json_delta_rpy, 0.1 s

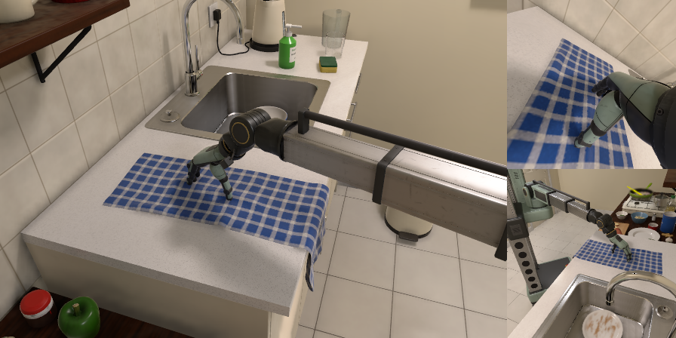R 426 -769 924, 1 -2 -100, 52 -85 2, 96, tips 16 -11 122, 21 106 124, 5 105 125, -13 107 121. Camera 680 -19 1564, -36 -72 -60, -89 45 0

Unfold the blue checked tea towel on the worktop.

{"arm": {"position": {"x": 0.2, "y": -14.6, "z": 0.0}, "rotation": {"roll": 0.0, "pitch": 0.0, "yaw": -1.1}, "thumb": {"thumb_x": -0.4, "thumb_y": 1.2, "thumb_z": 0.1}, "middle": {"middle_x": -0.4, "middle_y": 1.0, "middle_z": -0.1}}}
